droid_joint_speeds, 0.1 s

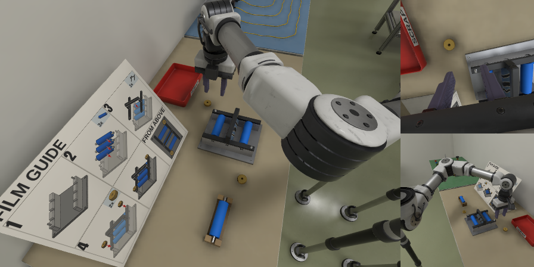R joints -50 105 89 106 75 87 -145, 723 -34 120, 0 0 -100, -100 0 0, 42. Torso joints 595. Base. Camera 590 429 576, 22 -52 -82, -94 -33 -4

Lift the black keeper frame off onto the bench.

[-0.49, 0.03, -0.11, 0.43, -0.04, -0.02, 0.04, 0.62, 0.000, 0.000, 0.000, 0.00]
